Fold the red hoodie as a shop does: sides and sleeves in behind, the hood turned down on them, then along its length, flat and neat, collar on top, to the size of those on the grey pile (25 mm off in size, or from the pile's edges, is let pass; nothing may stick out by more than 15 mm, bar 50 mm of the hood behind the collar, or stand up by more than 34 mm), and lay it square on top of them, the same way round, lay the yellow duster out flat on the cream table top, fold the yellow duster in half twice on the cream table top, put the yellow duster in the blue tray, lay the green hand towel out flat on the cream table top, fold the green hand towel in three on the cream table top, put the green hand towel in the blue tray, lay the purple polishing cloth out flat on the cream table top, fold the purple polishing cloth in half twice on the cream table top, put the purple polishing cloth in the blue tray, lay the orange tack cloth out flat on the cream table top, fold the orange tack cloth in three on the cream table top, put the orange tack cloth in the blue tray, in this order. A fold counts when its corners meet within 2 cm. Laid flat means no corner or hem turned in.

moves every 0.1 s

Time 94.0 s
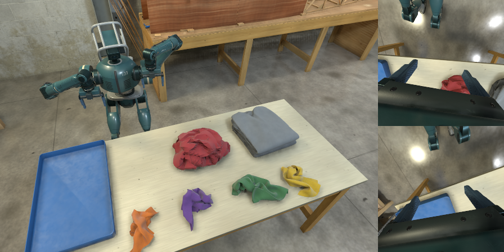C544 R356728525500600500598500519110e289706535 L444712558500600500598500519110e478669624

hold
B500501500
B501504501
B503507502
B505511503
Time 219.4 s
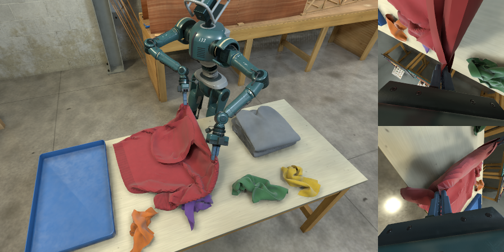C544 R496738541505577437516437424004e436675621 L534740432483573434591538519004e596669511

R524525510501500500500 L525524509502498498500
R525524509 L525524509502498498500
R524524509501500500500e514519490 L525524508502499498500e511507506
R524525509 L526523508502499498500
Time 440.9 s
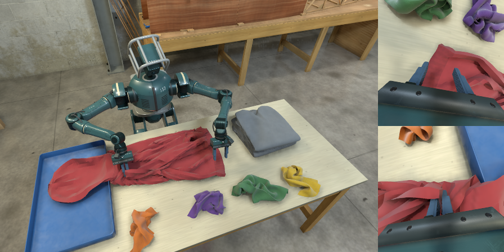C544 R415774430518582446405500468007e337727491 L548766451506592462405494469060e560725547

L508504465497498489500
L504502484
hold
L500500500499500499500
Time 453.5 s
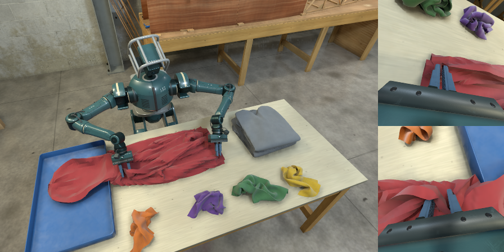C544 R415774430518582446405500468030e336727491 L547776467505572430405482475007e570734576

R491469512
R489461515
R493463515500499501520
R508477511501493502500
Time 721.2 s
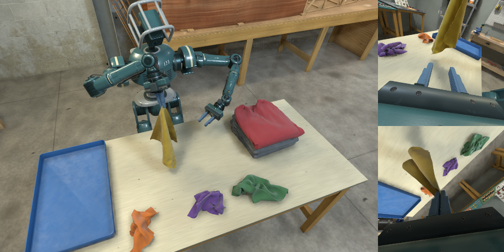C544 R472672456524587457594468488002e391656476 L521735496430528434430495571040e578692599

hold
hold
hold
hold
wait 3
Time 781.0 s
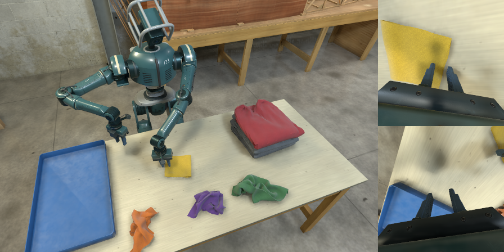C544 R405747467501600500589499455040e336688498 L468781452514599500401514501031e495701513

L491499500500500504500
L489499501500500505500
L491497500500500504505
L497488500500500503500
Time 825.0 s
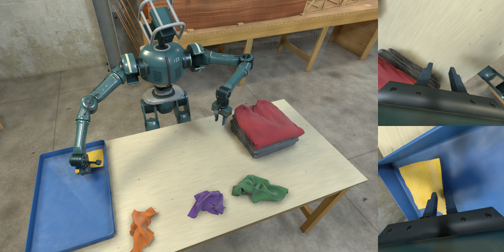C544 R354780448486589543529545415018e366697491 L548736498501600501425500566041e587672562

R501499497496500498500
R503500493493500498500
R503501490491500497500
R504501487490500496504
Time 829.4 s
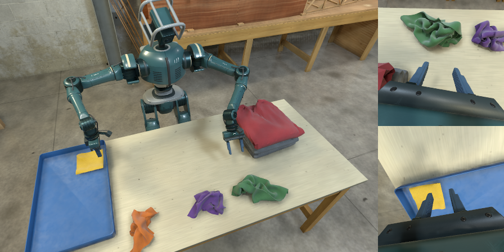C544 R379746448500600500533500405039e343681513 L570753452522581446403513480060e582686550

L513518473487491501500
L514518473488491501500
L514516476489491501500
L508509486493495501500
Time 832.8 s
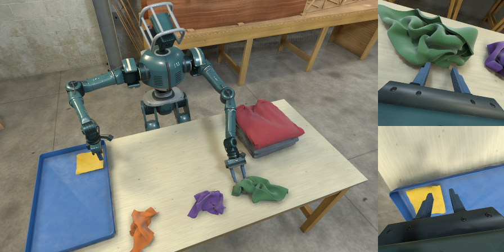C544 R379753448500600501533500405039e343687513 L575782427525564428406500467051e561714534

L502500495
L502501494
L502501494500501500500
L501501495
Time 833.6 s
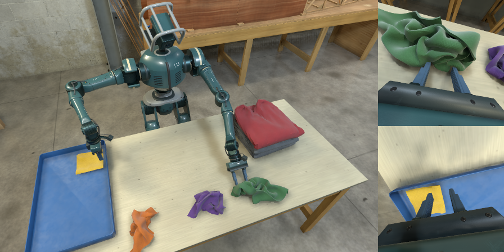C544 R379753448500600501533500405039e343687513 L576783422524565428405500468051e552716529

hold
hold
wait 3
L501501498
L502502496
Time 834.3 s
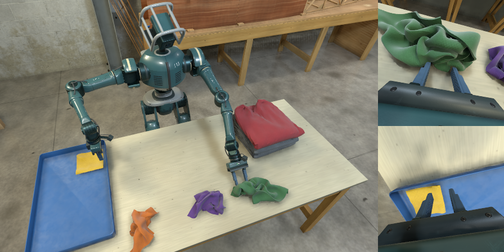C544 R379753448500600501533500405039e343687513 L576783422525564428405500468051e551716529

hold
L500502500
hold
hold
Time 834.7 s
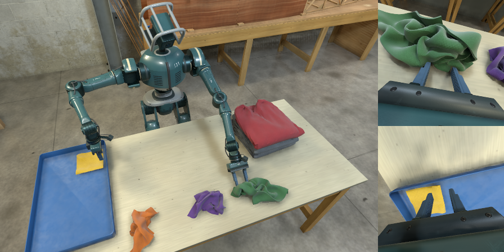C544 R379753448500600500533500405039e343687513 L577783421524564427405500468050e548717528

L500502500500500500500
L500502500500500500490
L500502500500500500490
hold
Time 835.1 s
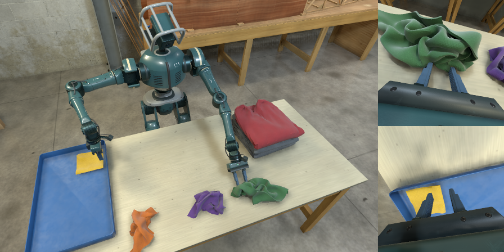C544 R379753448500600500533500405039e343687513 L577783421524564427405500468041e548717528

hold
L499501500500500500490
L499501500500500500490
hold
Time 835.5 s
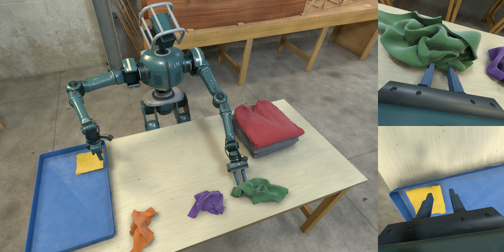C544 R379753448500600500533500405039e343687513 L577783421524564427405500468031e549717528

L500502500
L500502500500500500493
hold
hold
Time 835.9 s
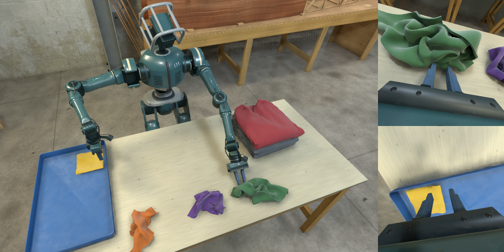C544 R379753448500600500533500405039e343687513 L577783421524564427405500468024e549717528

hold
L500502500501500501491
hold
L498501499500500500500
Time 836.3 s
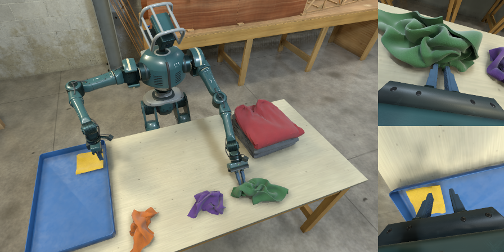C544 R379753448500600500533500405039e343687513 L577783421524564427405499468016e548717528

hold
L498501499500500500493
hold
hold
hold
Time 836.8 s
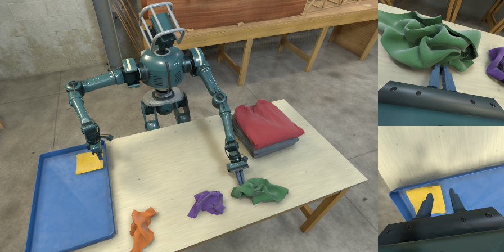C544 R379753448500600500533500405039e343687513 L577783421524564427405500468008e548717528

L500501500500500500495
hold
hold
hold
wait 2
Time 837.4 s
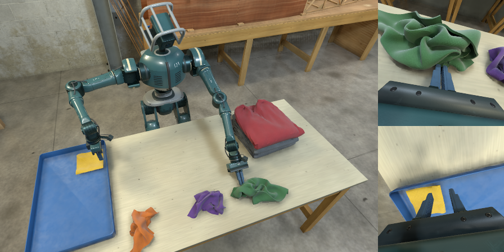C544 R379753448500600500533500405039e343687513 L577783421524564427405500468005e548717528

L500502500
hold
hold
hold
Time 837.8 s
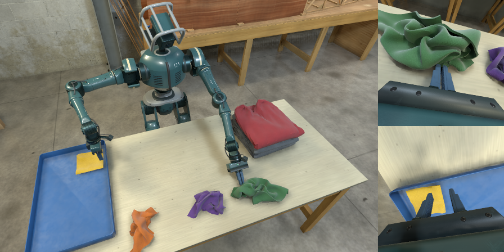C544 R379753448500600500533500405039e343687513 L577783421525564427405500468005e548717528

L498492504501500501500
L496483509502500501500
L496478514
L495475515502500501500
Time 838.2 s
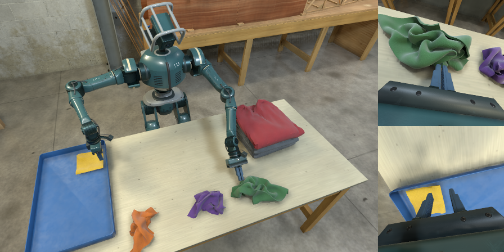C544 R379753448500600501533500405039e343687513 L575776425524566429405500468004e560710532

L496478513
L498488507
L500497502501500500500
hold
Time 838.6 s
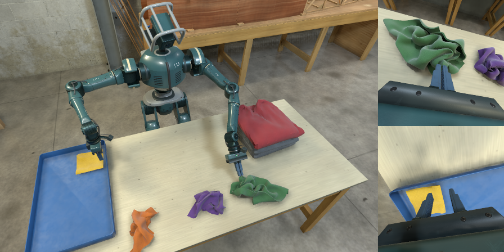C544 R379753448500600501533501405039e343687513 L574771428524567430405500468004e567705536

hold
hold
hold
hold
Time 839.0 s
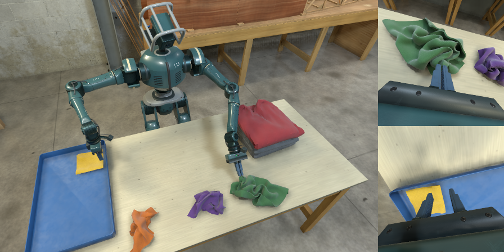C544 R379753448500600501533500405039e343687513 L574771428524567430405500468004e566705536

hold
hold
hold
hold
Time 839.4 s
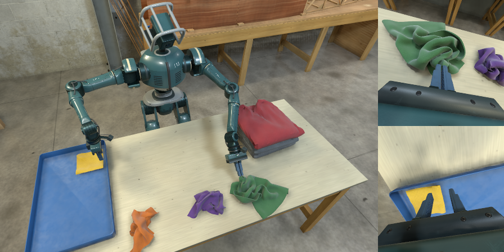C544 R379753448500600501533500405039e343687513 L574771428524567430405500468004e566705536

hold
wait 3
R510493503499502497500 L499483501501500500500
R519485506499504493500 L499467502502500501500
R521480507499504492500 L499461504502500501500
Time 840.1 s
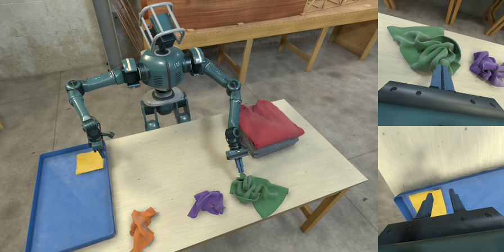C544 R385749450507600499529498404039e342687514 L574762429523569431405499468004e569701537

R521480507498504492500 L499461504502500500500
R522482506498504493500 L500462503502501500500e509475506
R522483506499504492500 L500461504502501501500
R523483506499504491500 L499461505502501500500
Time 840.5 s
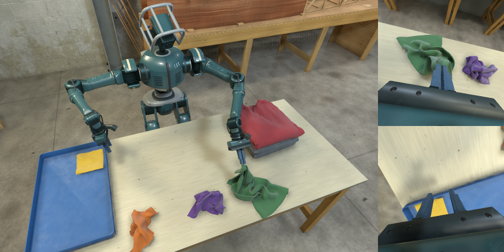C544 R393742452517599497523493403039e341687516 L574747430522570432405500468004e573691540

R524485507498503490500 L497461504501501499500
R525487508497503489500 L496460504501502498500
R525487508498504488500 L495459504501502498500
R525486508498504488500 L496460504501502498500
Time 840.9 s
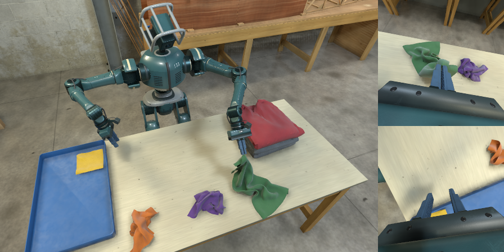C544 R405735456534594491515486402039e339687519 L572727432522571433404503471004e575682542

R525486508497504489500 L498461504501502498500
R525485508497504489500 L498461505500502498500
R525485507498504489500 L497462505500502498500e500480505
R526485506499504488500 L496463506501503498500
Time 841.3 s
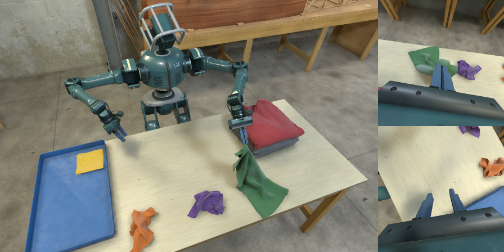C544 R417728460549586486506480402039e338688522 L570709435522571433404506474004e576674544

R527486506500504488500 L494465507501504498500
R528486507500504488500 L495464508500505498500
R527485506500504488500 L496464507500505498500
R527485506500504488500 L496463507501505498500
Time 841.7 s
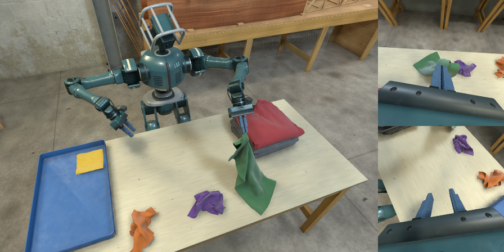C544 R429721463562576482496481402039e338687522 L568693438520570432402509482004e576668547

R528486506500504488500 L495463507501505498500
R528485505500504488500 L494463507501505498500
R528485505500504488500 L493464508500505498500
R529487505501503488500 L492467509500505498500
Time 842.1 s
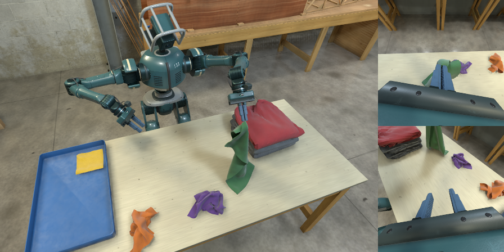C544 R441715465574564478486483402039e339687520 L565677441516571431401513489004e575661549

R530488505501503488500 L491468511501505498500
R531489505501503489500 L490470511501504498500
R531489504502503489500e508496486 L488470511500504498500
R531488504502503489500 L488470512500505498500
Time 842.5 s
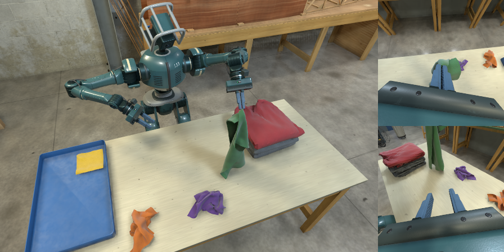C544 R455710467583551476479489403039e342686514 L560663446514571431401516496004e573655550

R531488503501503489500 L489470512500505498500
R531489503501503489500 L490471510500505498500
R529489503501503489500e513496483 L490473509501505498500
R517493502501501493500 L493483506
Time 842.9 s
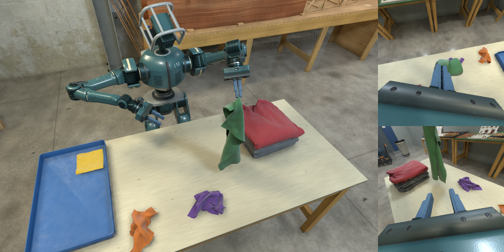C544 R467706469588539474474494404039e347685507 L556652450511571430402518503004e571650552

R506497501 L497494502500501500500
R500500500
hold
hold
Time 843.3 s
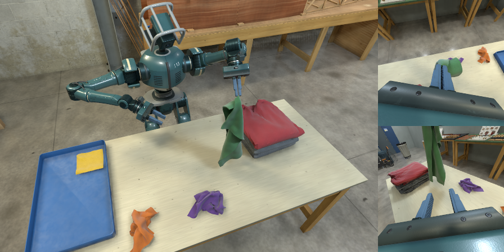C544 R468705469589537474474495404039e348685506 L556651451510571430402518504004e570649552

hold
hold
hold
hold
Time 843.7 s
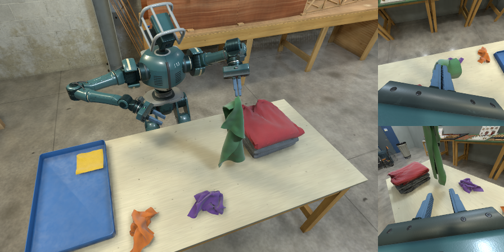C544 R468705469589537474474495404039e348685506 L556651451510571430402518504004e570649552

hold
hold
hold
hold
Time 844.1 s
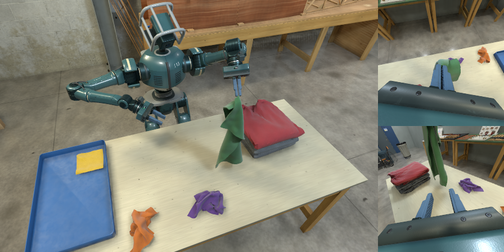C544 R468705469589537474474495404039e348685506 L556651451510571430402518504004e570649552

hold
hold
hold
hold
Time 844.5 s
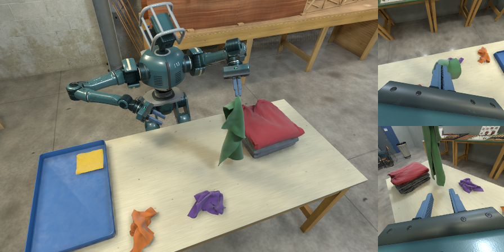C544 R468705469589537474474495404039e348685506 L556651451510571430402518504004e570649552

hold
hold
hold
hold
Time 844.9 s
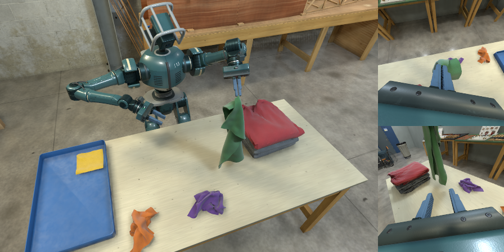C544 R468705469589537474474495404039e348685506 L556651451510571430402518504004e570649552

hold
hold
hold
hold
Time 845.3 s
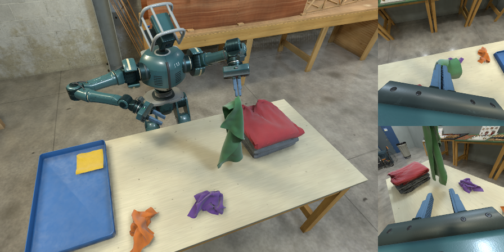C544 R468705469589537474474495404039e348685506 L556651451510571430402518504004e570649552

hold
hold
hold
hold
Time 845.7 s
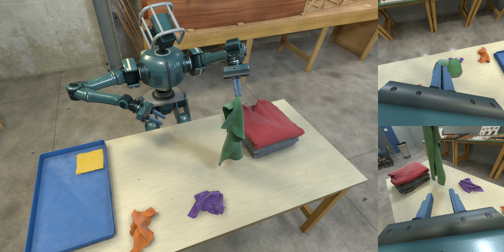C544 R468705469589537474474495404039e348685506 L556651451510571430402518504004e570649552

hold
hold
hold
hold
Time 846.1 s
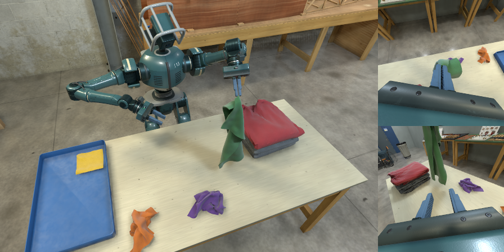C544 R468705469589537474474495404039e348685506 L556651451510571430402518504004e570649552

hold
hold
hold
hold
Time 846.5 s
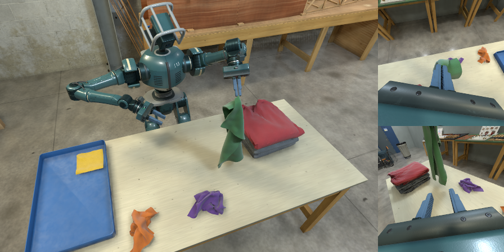C544 R468705469589537474474495404039e348685506 L556651451510571430402518504004e570649552

hold
hold
hold
hold
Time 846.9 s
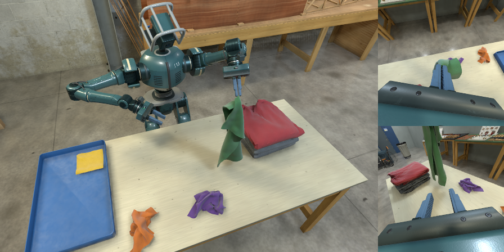C544 R468705469589537474474495404039e348685506 L556651451510571430402518504004e570649552

hold
hold
hold
hold
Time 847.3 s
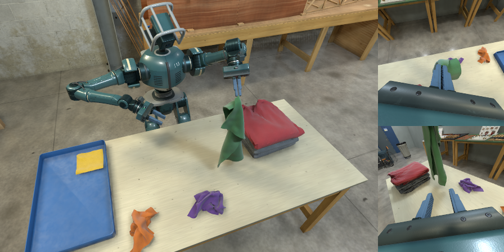C544 R468705469589537474474495404039e348685506 L556651451510571430402518504004e570649552

hold
hold
hold
hold
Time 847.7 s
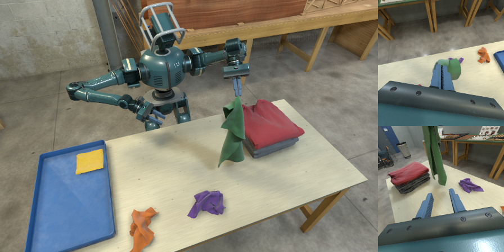C544 R468705469589537474474495404039e348685506 L556651451510571430402518504004e570649552

hold
hold
hold
hold
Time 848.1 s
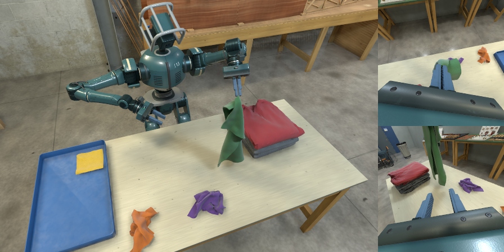C544 R468705469589537474474495404039e348685506 L556651451510571430402518504004e570649552

hold
hold
hold
hold
